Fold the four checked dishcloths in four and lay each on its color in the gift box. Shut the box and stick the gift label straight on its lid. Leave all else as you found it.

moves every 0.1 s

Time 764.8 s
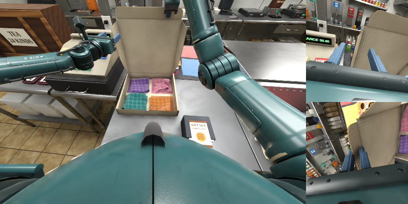C552 R517528395502567574497574433013e546545313 L452546388524500597597500476059e382535287 E500552

R500513503504500499504
R500513503504500500506
R499513503504500500500
R499513503504500499500
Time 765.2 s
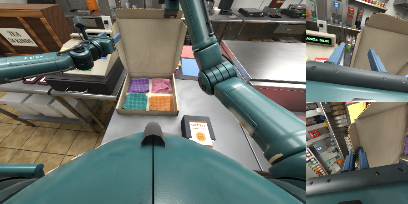C552 R517529395502560580497580440010e548551313 L452546388524500597597500476059e382535287 E500552

R499512503506500499500
R500512504507499499500 L500501502
R500511504507499499500
R500511503507500500500
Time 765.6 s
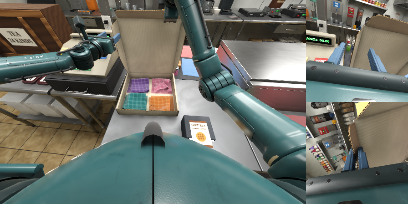C552 R517529394502549587498587451009e550558311 L452546388524500597597500476059e382535287 E500552

R499511503507500500500
R499511503507500499500
R500510503507500499500
R500509502507500499500
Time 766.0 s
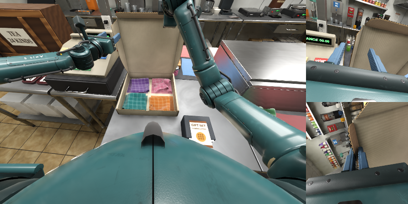C552 R517530394503538592499592462009e553564309 L452546388524500597597500476059e382535287 E500552

R500508502508500499500
R500508503508500499500
R500509503508500499500
R500508502507500500500
